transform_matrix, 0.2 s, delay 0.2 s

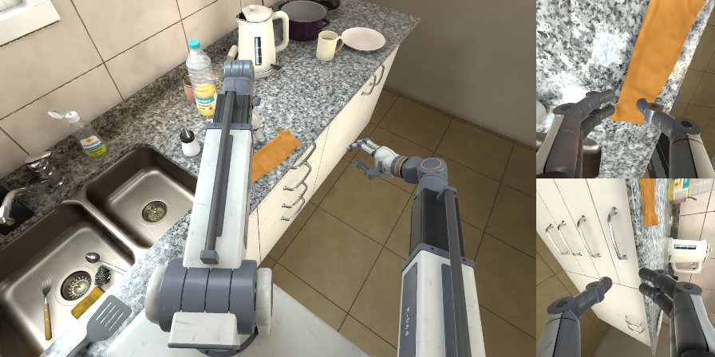R 643 167 938, 23 83 -51, 15 49 86, 35, tips 0 -27 146, 12 25 147, -12 26 147. L 449 439 975, -1 -5 -100, 13 -99 5, 28, tips 0 23 145, 12 -22 147, -12 -22 146. Camera 19 44 1634, 46 34 -82, 60 -80 0
right matrix: -0.961 0.154 0.227 0.643 0.274 0.489 0.828 0.167 0.017 0.859 -0.512 0.938; gripper: 0.035; thumb: 0.000 -0.027 0.146; index: 0.012 0.025 0.147; middle: -0.012 0.026 0.147
left matrix: 0.992 0.128 -0.009 0.449 0.127 -0.991 -0.049 0.439 -0.016 0.048 -0.999 0.975; gripper: 0.028; thumb: 0.000 0.023 0.145; index: 0.012 -0.022 0.147; middle: -0.012 -0.022 0.146

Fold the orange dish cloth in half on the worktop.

right matrix: -0.964 0.140 0.226 0.648 0.265 0.454 0.851 0.149 0.017 0.880 -0.475 0.930; gripper: 0.036; thumb: 0.000 -0.027 0.145; index: 0.012 0.026 0.147
left matrix: 0.984 0.176 -0.003 0.455 0.176 -0.984 -0.004 0.437 -0.004 0.003 -1.000 0.978
